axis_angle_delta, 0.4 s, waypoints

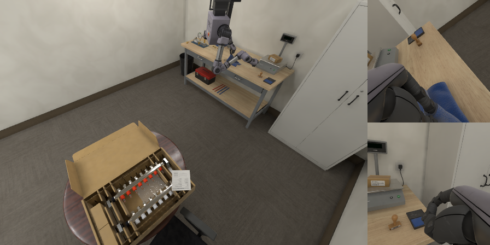R 425 -220 448, 24 50 -83, 97 -13 19, 0, tips 33 78 94, 26 110 121, 5 40 64, -11 37 59, -27 36 54. L 368 359 296, -2 3 -100, -69 72 3, 0, tips 12 -37 125, 21 -50 125, 5 -45 63, -12 -43 56, -28 -40 51. Base. Camera -455 -1856 1338, 4 66 -75, 100 -5 1

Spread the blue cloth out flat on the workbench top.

right position: 0.0 0.0 0.0; rotation: -0.78 -0.14 -0.60 0.1; thumb: 0.0 0.0 0.0; index: 0.0 0.1 0.0; middle: 0.0 0.0 -0.1; ring: 0.0 0.0 0.0; little: 0.0 0.0 0.0
left position: -3.8 4.7 0.4; rotation: -0.72 -0.68 0.15 8.5; thumb: 0.5 -1.8 -0.6; index: -0.1 1.6 -0.7; middle: 0.0 0.0 0.0; ring: 0.0 0.1 0.0; little: 0.0 0.0 0.0
base: 0.0 0.0 0.0
